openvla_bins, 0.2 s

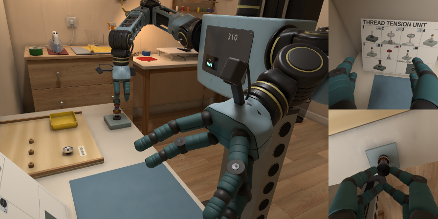R -165 -42 913, -5 92 38, -23 -38 89, 21, tips 19 -18 131, 19 20 131, -19 6 126, -19 -6 126. L 16 81 271, -76 58 -28, -55 -35 76, 112, tips 19 66 131, 19 -66 131, -19 -66 131, -19 66 131. Base. Camera 428, 6 -92 -38

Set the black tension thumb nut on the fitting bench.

126 126 131 131 72 106 16 128 128 128 128 128 128 128 128 128 128 128 128 128 128 128 128 128 128 255 128 128 128 128 128 128 128 128 128 128 128 128 128 128 128
